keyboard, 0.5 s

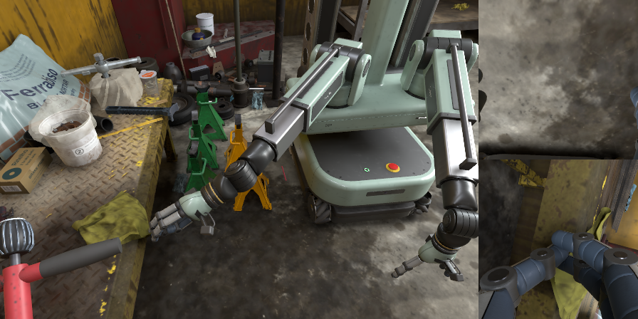R -222 586 382, -84 41 -35, -30 -90 -31, 0, tips 0 0 144, 12 3 146, -12 3 147. L 499 828 389, 0 100 0, -100 0 -8, 126, tips 0 75 145, 12 -74 147, -12 -74 147. Camera 1024, -3 68 73, 100 4 0

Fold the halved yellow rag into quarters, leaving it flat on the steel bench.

-
